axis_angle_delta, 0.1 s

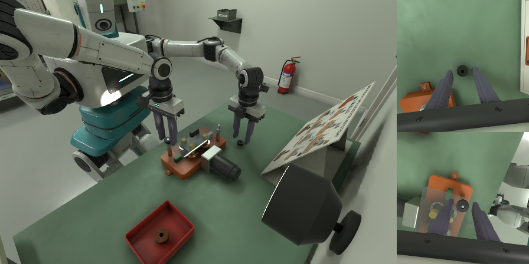R 359 -90 114, -1 1 -100, -99 13 1, 42. L 571 113 40, 0 0 -100, 95 -32 0, 44. Base. Camera 692 -508 575, -35 69 -64, 89 45 -1

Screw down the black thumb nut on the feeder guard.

right position: 0.0 0.0 0.0; rotation: 0.00 0.00 1.00 28.4
left position: 0.0 0.0 0.0
base: 0.0 0.0 0.0
